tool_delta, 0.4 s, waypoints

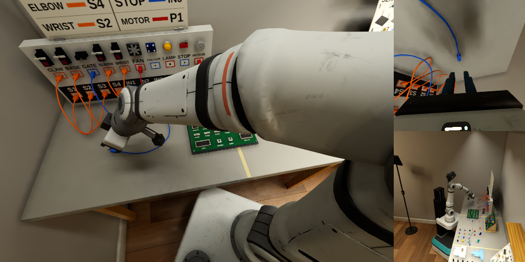R -250 411 247, -62 78 11, -18 0 -98, 21. Base. Head 21 56. Camera 498, 0 83 56, 100 0 0

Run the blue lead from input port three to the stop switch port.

R508501536499501500500 B500500500 E500500
